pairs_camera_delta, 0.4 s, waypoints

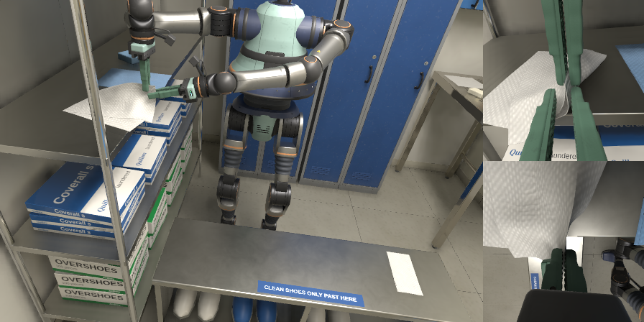R -295 -230 1013, -10 81 57, 18 -55 82, 2. L -276 -209 1018, -99 13 9, 0 -57 82, 16. Camera 1541, 9 -81 -58

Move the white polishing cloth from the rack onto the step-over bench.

R: position x=+0 y=+0 z=+0 rotation rx=+0.1 ry=+0.0 rz=+0.0 grip=+3 | L: position x=+0 y=+0 z=+0 rotation rx=+0.3 ry=+0.0 rz=-0.5 grip=-16
